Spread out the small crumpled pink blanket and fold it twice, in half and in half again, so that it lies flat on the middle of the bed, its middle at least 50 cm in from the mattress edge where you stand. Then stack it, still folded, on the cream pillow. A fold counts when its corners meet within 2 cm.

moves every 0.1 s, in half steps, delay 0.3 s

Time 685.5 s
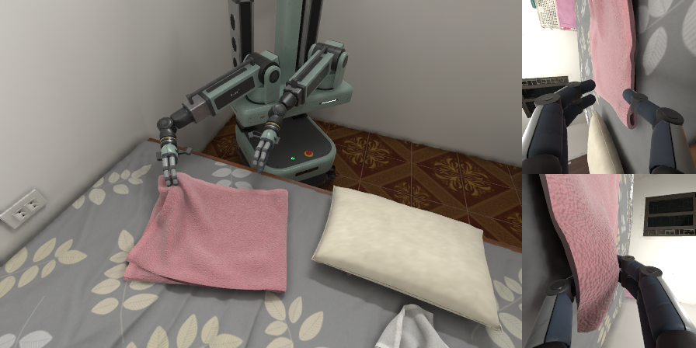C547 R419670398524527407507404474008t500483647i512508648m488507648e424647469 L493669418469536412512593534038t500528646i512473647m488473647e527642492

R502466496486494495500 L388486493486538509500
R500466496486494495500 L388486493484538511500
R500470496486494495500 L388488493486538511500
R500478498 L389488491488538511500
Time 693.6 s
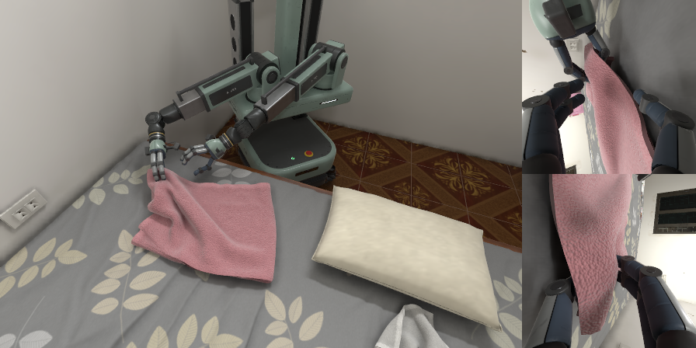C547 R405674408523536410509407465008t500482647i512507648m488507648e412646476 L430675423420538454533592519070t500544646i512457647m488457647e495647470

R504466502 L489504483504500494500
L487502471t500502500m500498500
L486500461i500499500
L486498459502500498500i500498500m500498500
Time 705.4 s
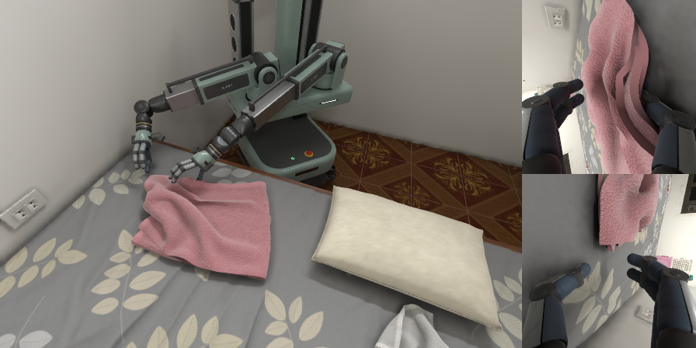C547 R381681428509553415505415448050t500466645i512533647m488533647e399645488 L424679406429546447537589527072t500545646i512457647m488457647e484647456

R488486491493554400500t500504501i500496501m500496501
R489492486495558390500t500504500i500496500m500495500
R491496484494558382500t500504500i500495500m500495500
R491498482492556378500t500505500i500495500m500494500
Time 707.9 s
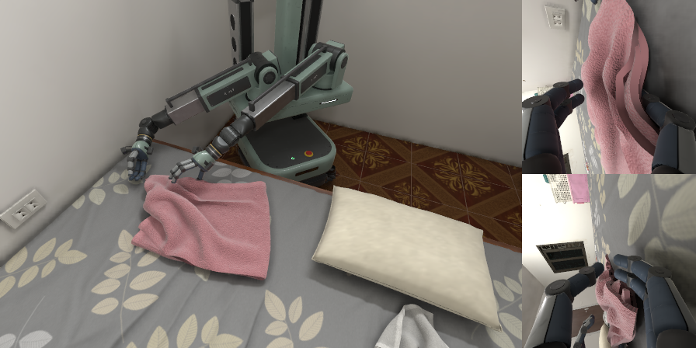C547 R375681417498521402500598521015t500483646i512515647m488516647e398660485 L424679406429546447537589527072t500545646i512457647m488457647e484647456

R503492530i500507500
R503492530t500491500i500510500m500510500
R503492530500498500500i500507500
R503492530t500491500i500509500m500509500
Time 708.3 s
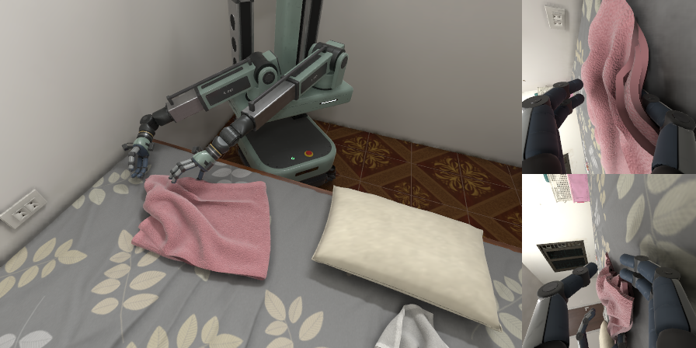C547 R375680422499521402500598521036t500473646i512526647m488526647e398659490 L424679406429546447537589527072t500545646i512457647m488457647e484647456

R503492530
R503492526
hold
hold
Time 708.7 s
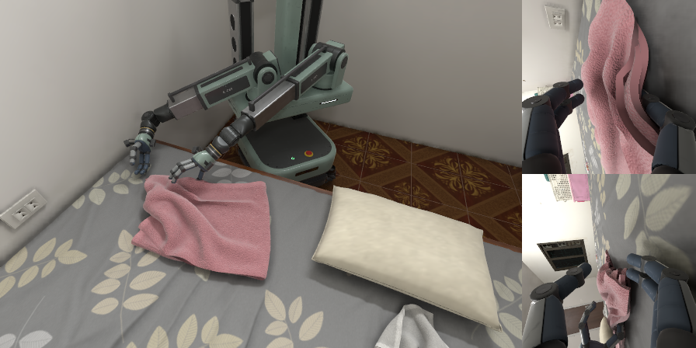C547 R375679427499521402500598521051t500465646i512534647m488534647e399658493 L424679406429546447537589527072t500545646i512457647m488457647e484647456

hold
hold
hold
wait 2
R514498499510498502500t500503500i500498500m500498500
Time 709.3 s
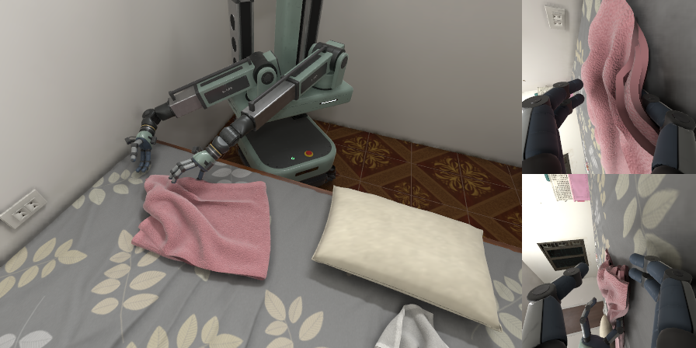C547 R376678429500521402500598521057t500462646i512536647m488536647e399658496 L424679406429546447537589527072t500545646i512457647m488457647e484647456

R528498499520498501500t500506499i500495499m500495499
R538500498528498501500t500502500i500499500m500498500
R542504500530498501500t500505499i500496499m500496499
R542506500532498500500t500501500i500500501m500499500
R542508500532498500500t500504500i500497500m500497500
R542510496530498501500t500504500i500496500m500496500
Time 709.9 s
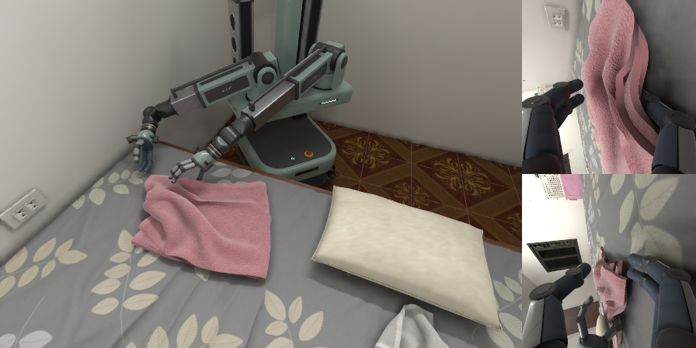C547 R379679429500530405500595530050t500466645i512533646m488533646e402654495 L424679406429546447537589527072t500545646i512457647m488457647e484647456

R542514490526498501500t500504500i500495500m500495500
R541520486524498501500t500504500i500495500m500495500
R541520484522496501500t500504500i500496500m500496500
R529514479516498501500i500496500m500496500
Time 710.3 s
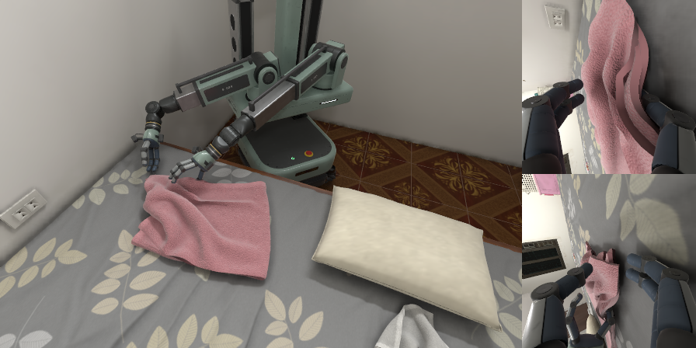C547 R386681429501547412499588547045t500469645i512532646m488531646e409647492 L424679406429546447537589527072t500545646i512457647m488457647e484647456

R517508471t500503500m500499500
R508506466t500506499i500497500m500497500
R506506462t500510498i500495499m500495499
R504504462t500499501i500502501m500502501
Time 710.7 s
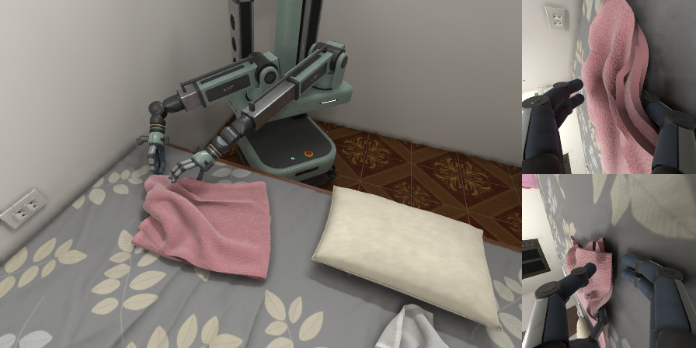C547 R393684427502559419498581559032t500474645i512523646m488523646e414644486 L424678406429546447537589527072t500545646i512457647m488457647e484647456

R502502464
R501496476492500498500i500507502m500506502
R501490488486500499500t500498500
R502486496482500499500i500506502m500504501
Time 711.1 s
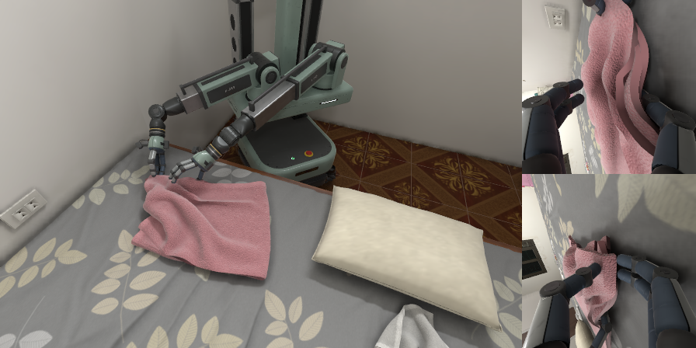C547 R394685421502560420498580559021t500481644i512518645m488519645e414644482 L424679406429546447537589527072t500545646i512457647m488457647e484647456

R500484500482500499500
R500486500i500503501m500499500
R500490502492500500500i500499499
Ri500498499m500498499
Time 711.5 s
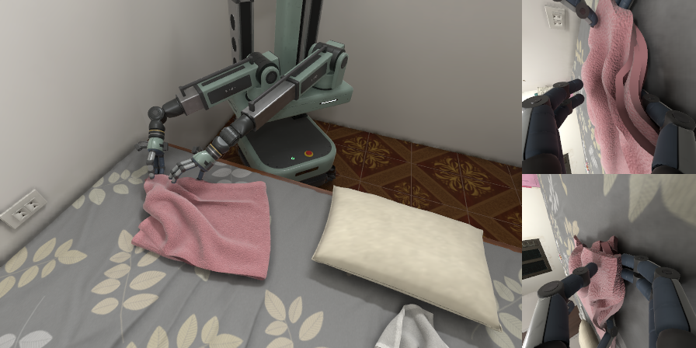C547 R394683418502554416498584554032t500476645i512524647m488525647e414645482 L424679406429546447537589527072t500545646i512457647m488457647e484647456

Ri500497499
hold
hold
hold
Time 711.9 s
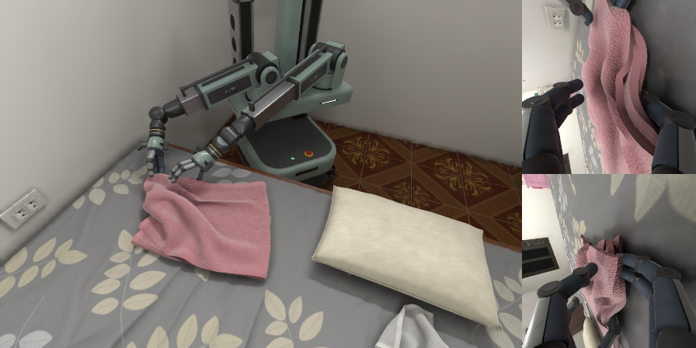C547 R394682418503550413499587550031t500476645i512524647m488523647e414646483 L424679406429546447537589527072t500545646i512457647m488457647e484647456

Rt500505500i500495500m500496500
R502496502
Ri500495500m500496500
R500496504t500505500i500495500m500496500
R500496504t500504500i500495500m500496500
R500496504t500504500i500495500m500496500
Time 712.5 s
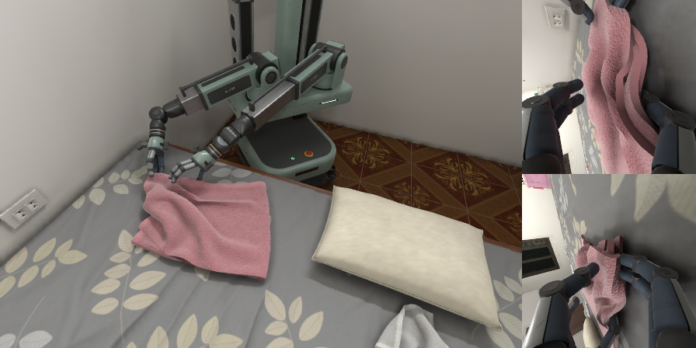C547 R394682419502550413498587550023t500480645i512519647m488520646e414646483 L424679406429546447537589527072t500545646i512457647m488457647e484647456

Rt500505500i500495500m500495500
R500498502i500495500m500495500
R500498504t500505500i500494500m500495500
R502500504t500505500i500494500m500495500
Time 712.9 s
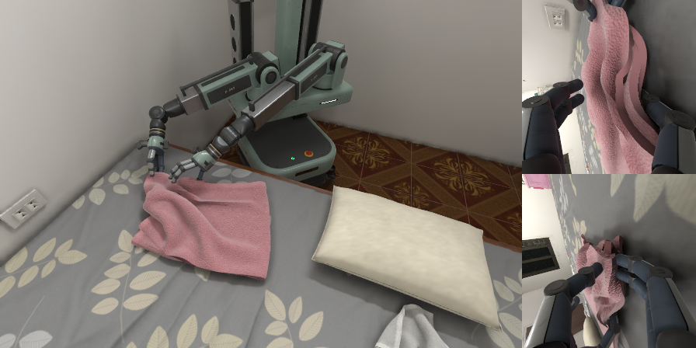C547 R394682419502550413498587550015t500484645i512515647m488517646e414646483 L424679406429546447537589527072t500545646i512457647m488457647e484647456

Rt500505500i500494500m500495500
R502500502t500506499i500493499m500494499
Rt500505499i500492498m500494499
Rt500502498i500491498m500493499
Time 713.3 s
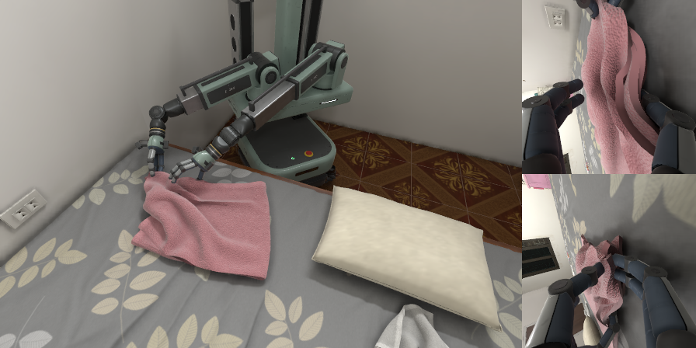C547 R394682420502550413498587550007t500487646i512510648m488512647e414646484 L424679406429546447537589527071t500545646i512457647m488457647e484647456

R500494498498500500500i500496498
R500488494496500500500t500503498m500493499
R498484492494500500500t500503499m500493499
R498484490m500492499
R497488484496498500500t500506498i500495498m500495498
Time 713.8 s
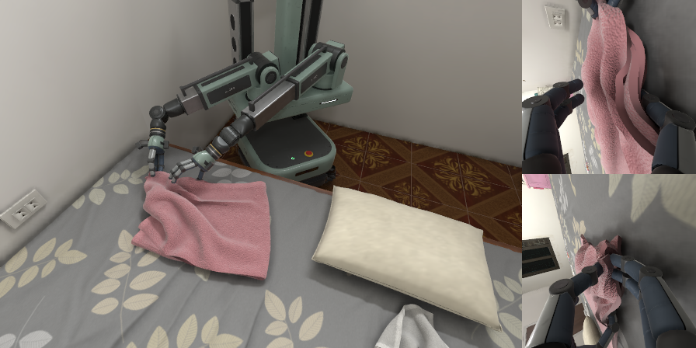C547 R394682420502549413499587549005t500485647i512507648m488508648e414646484 L424679406429546447537589527071t500545646i512457647m488457647e484647456

R497492478496496500500t500510496i500492497m500493496
R495494476496496500500t500514494i500489496m500491495
R495494476494496500500m500490495
R495494476
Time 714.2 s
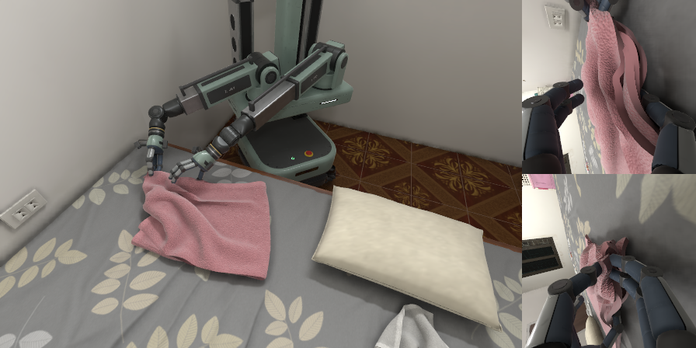C547 R393680418503547412498588547005t500485647i512507647m488506648e413646483 L424679406429546447537589527071t500545646i512457647m488457647e484647456

R497496476496496500500
R497498482
hold
hold
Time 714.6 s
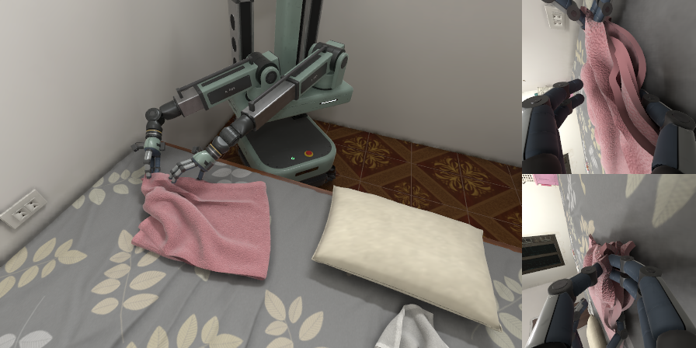C547 R392679414505545411497589545003t500486646i512506647m488506647e411646480 L424679406429546447537589527071t500545646i512457647m488457647e484647456

hold
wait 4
R502494500i500492496m500492496
Rt500508497i500497498m500497498
R502492498t500502498i500505499m500505499
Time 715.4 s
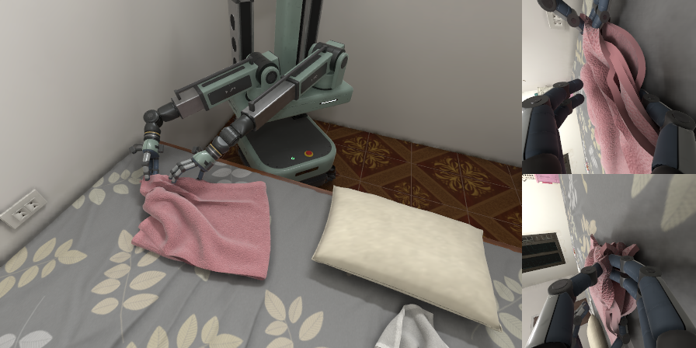C547 R392679412506544410497590544003t500486646i512506647m488506647e410647478 L424679406429546447537589527071t500545646i512457647m488457647e484647456

R500492498t500500499i500508499m500508499
R500492498t500496499i500511499m500511499
R500492498i500509500m500509500
R500492498t500493500i500509500m500509500
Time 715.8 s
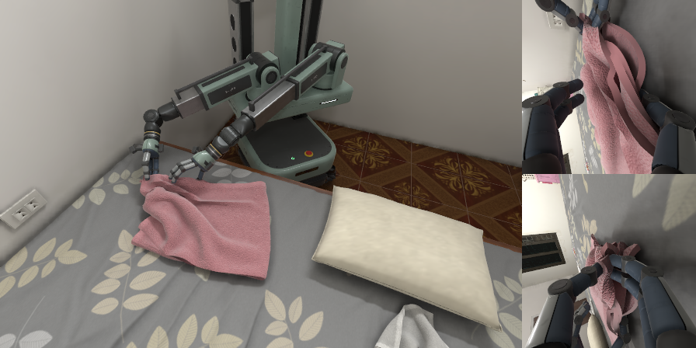C547 R392679412506544410497590544007t500486646i512510646m488510647e410646478 L424679406429546447537589527071t500545646i512457647m488457647e484647456

R502492498t500494500m500506500
R502492498t500495500m500504500
R500492500t500496500i500503500m500503500
R500494506498500500500
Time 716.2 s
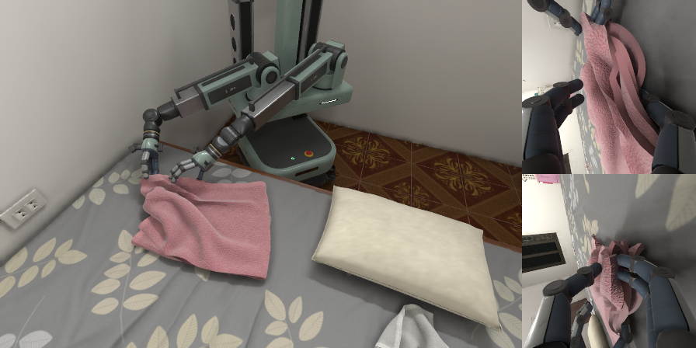C547 R392678412506544410497590544021t500481645i512519646m488519646e410646478 L424679406429546447537589527071t500545646i512457647m488457647e484647456

R499494512t500497500i500503500m500503500
R499496518
R497496520498500500500t500497500i500504500m500503500
R497496520496500500500
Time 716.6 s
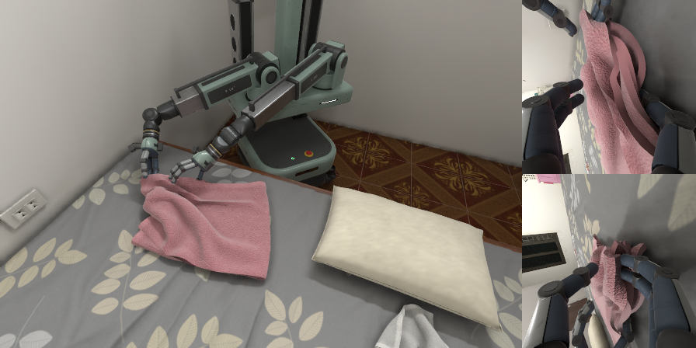C547 R392677412506544410497590543030t500476645i512523646m488523646e410645478 L424679406429546447537589527071t500545646i512457647m488457647e484647456

R497496520t500497500i500503500m500503500
R499496520496500500500
R497496520496500500500t500496500i500504500m500505500
R485498525492502498500
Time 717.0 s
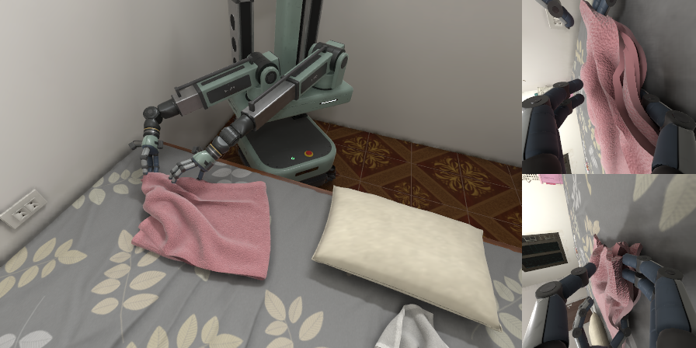C547 R391677416506542409497591542037t500473645i512527646m488526646e409646482 L424679406429546447537589527071t500545646i512457647m488457647e484647456

R473500527486504499500t500494500i500506500m500505500
R463504532482506499500t500496500
R461506532482506499500t500494500i500506500m500505500
R460506534482506499500i500504500
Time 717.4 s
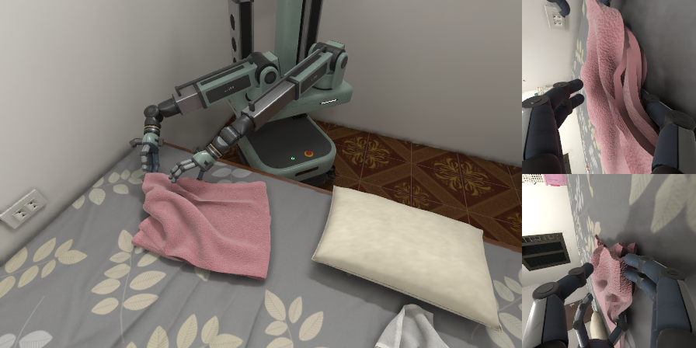C547 R389676420505538408498593538045t500469646i512530646m488531647e408648486 L424679406429546447537589527071t500545646i512457647m488457647e484647456

R461506532482506501500
R475504523486504501500
hold
hold
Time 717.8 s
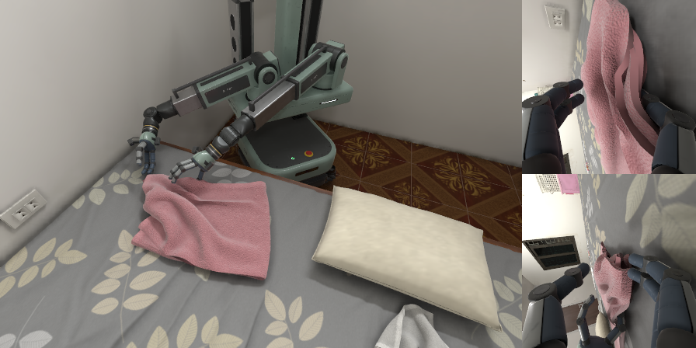C547 R382678425502527404500596527055t500463645i512535646m488535647e403654492 L424679406429546447537589527071t500545646i512457647m488457647e484647456

hold
R500496500 L502498500500502502500t500494500i500506500m500506500
R502494500 L504498502t500488500i500512500m500512500
L504498502498502504500i500512500m500512500
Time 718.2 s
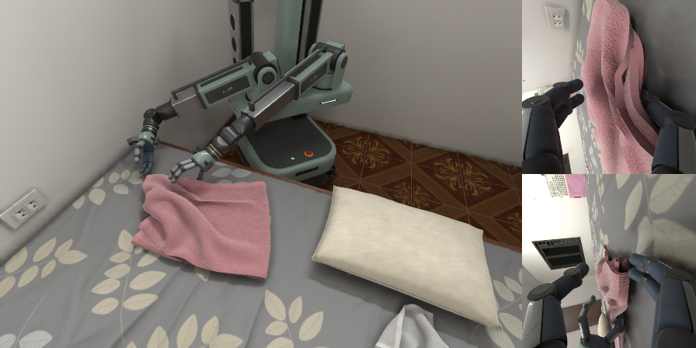C547 R380678427501524403500597524055t500463645i512536646m488535646e402656494 L424679406429546447537589527071t500545646i512457647m488457647e484647456

L504498504496502504500t500488500i500512500m500512500
L504498502496502504500t500488500i500512500m500512500
L506500502498502504500t500487500i500512500m500512500
L506500502498502504500t500487500i500512500m500513500
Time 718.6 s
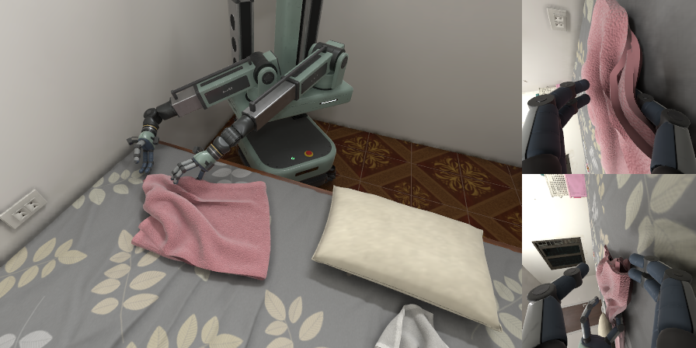C547 R380677427501524403500597524055t500463645i512536646m488535646e402655494 L424679406427544447536590526049t500534646i512468647m488468647e485647457

L504498502498504504500t500495498i500503499m500504499
L504498502496504504500t500486495i500510497m500511497
L504498502t500496498i500502499m500503499
L504496502496502504500t500489497i500508498m500508498
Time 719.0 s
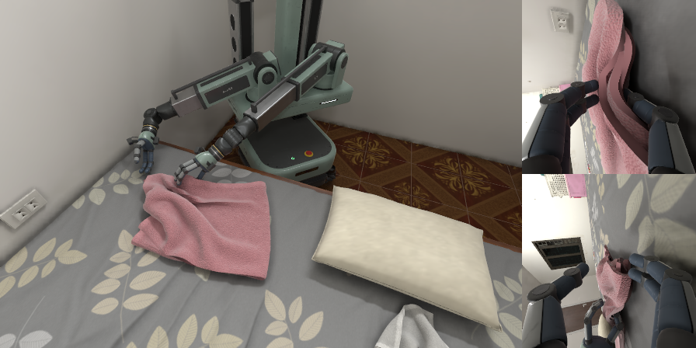C547 R380677427501524403500597524055t500463645i512536646m488535646e402655494 L425679406426542448534591524023t500521646i512481647m488481647e486649457

L504494502498502504500t500484494i500512496m500512496
L504494502498502504500t500480491i500516494m500515494
L502492502498502504500t500484493i500513496
L502492502496502504500t500488495i500509497m500509497
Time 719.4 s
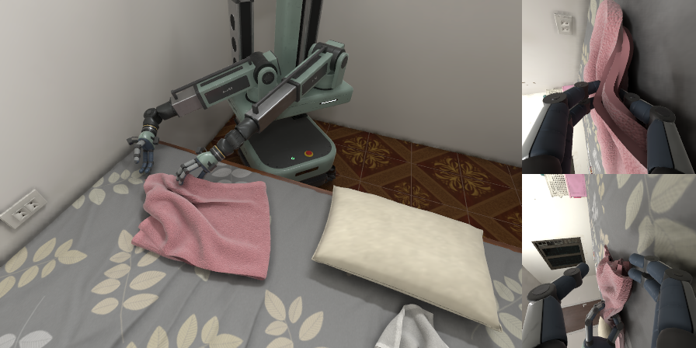C547 R380677427501524403500597524055t500463645i512536646m488535646e402655494 L425679407424540448533592522012t500514643i512485645m488486645e487650457

R504498500502500500500i500501500m500501500 L502492502496502504500t500492497i500506499m500506498
R516498505506498500500 L504494502496502504500t500494498i500504499m500504499
R529498511510494502500t500499500m500502500 L504494502498502504500t500496499i500502500m500503500
R539498516514492501500i500501500 L504492502498502504500t500498500i500502500m500501500
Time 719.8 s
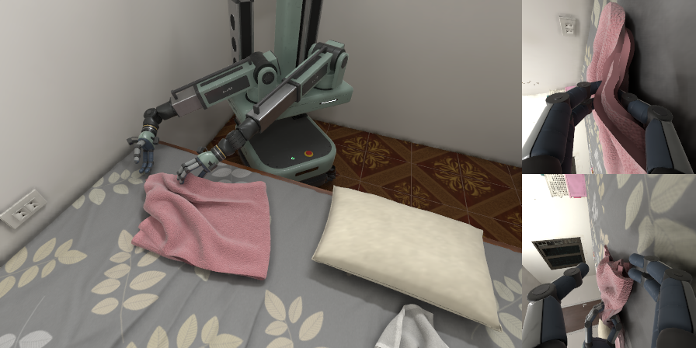C547 R380678427501524403500597524056t500463645i512536646m488535646e402655494 L425678407423537448531593520008t500512643i512487645m488488645e489650457

R543498518516492501500t500498500i500502500m500502500 L502490502498504504500t500499500i500501500m500501500
R545498518516492501500 L500482500496502506500t500499500i500501500
R545498514516492501500t500498500m500502500 L496474500t500499500i500501500m500501500
R546500506516492501500 L494468500496500506500m500500501
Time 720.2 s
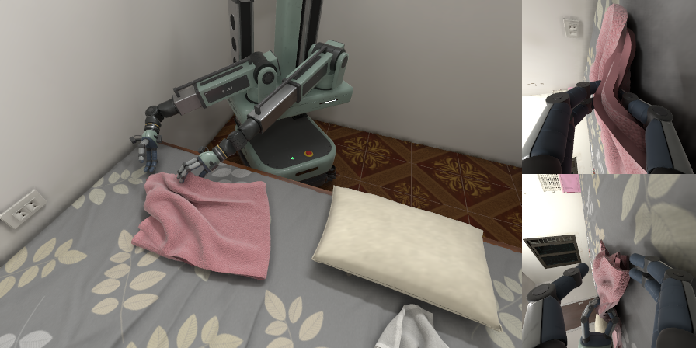C547 R386678429505531405498595531058t500462645i512537646m488537646e406652495 L426677407421534449529594519011t500514645i512486646m488487646e490651457

R550502498516490501500t500498500i500502500 L494464500t500499500i500501500
R552502492516490501500t500499500m500501500 L494462500496500506500t500499500
R554502489514490501500t500499500m500501500 L494462500i500501500m500501499
R553504487514490501500t500499500 L494464498496500506500
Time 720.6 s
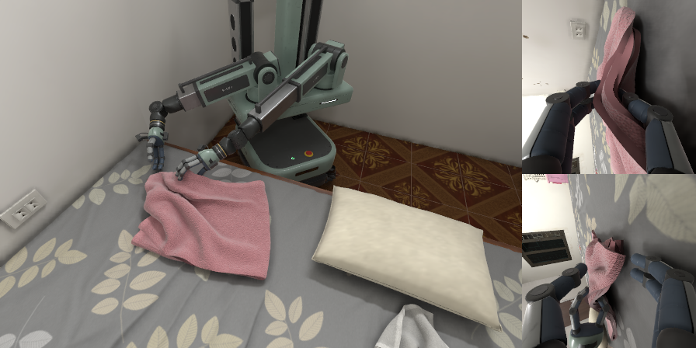C547 R393678431508539408496592539061t500461645i512538646m488538646e410649495 L425673407420531449527595517012t500515645i512485647m488486647e490649457

R551504488514490501500m500501500 L494466498
R536502492 L496474500498500504500t500499500
R518500495506496502500 L498484500
hold
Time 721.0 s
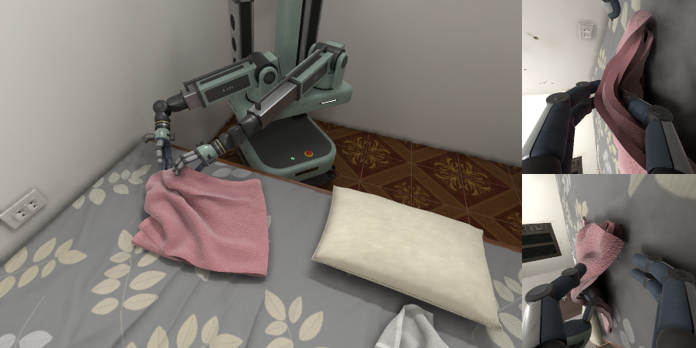C547 R403680429514548413493588547063t500459645i512539646m488539646e417645491 L424666407419528448524596515013t500515645i512485647m488486646e489645458

R502498500
hold
hold
R506494492502506494500t500496500i500504500m500504500
